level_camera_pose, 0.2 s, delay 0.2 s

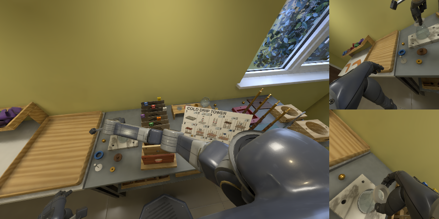R -312 639 430, -2 100 8, -30 -8 95, 50, tips 17 11 124, 23 76 125, 6 76 125, -10 43 56, -22 42 51. L -382 607 29, -9 99 10, 67 13 -73, 96, tips 15 12 123, 21 -106 124, 4 -106 125, -13 -107 122, -28 -104 102. Base. Head -26 46. Camera 782, 0 72 70, 100 0 0
R422660357498600508470492595050t500500500i500500500m500500500r500500500l500500500 L405652257491599510567513427096t500500500i500500500m500500500r500500500l500500500 B500500500 E500500

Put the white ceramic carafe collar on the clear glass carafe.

R422660358498600508470492595035t501522497i500490499m501489497 L404652257
